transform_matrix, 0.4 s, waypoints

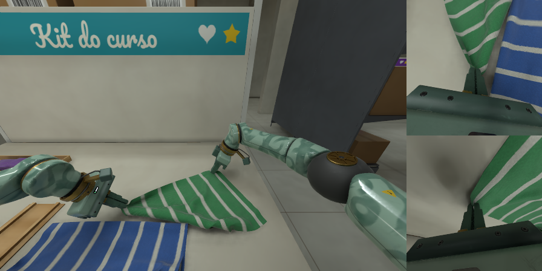R 725 -47 816, 11 40 -91, -97 26 0, 3. L 542 257 836, 32 -42 -85, -94 0 -35, 2. Base. Head 0 26. Camera 245 0 1220, 90 0 -44, 0 -100 0
right matrix: -0.234 -0.966 0.107 0.725 -0.879 0.258 0.400 -0.047 -0.415 -0.001 -0.910 0.816; gripper: 0.003
left matrix: -0.142 -0.937 0.319 0.542 -0.908 -0.005 -0.418 0.257 0.393 -0.350 -0.850 0.836; gripper: 0.002
base: 0.000 0.000 0.000
head: -0.001 0.452

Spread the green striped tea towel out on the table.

right matrix: -0.236 -0.966 0.103 0.725 -0.881 0.258 0.398 -0.046 -0.411 0.003 -0.912 0.812; gripper: 0.000
left matrix: -0.142 -0.937 0.318 0.542 -0.909 -0.004 -0.418 0.257 0.393 -0.348 -0.851 0.836; gripper: 0.000
head: -0.001 0.454
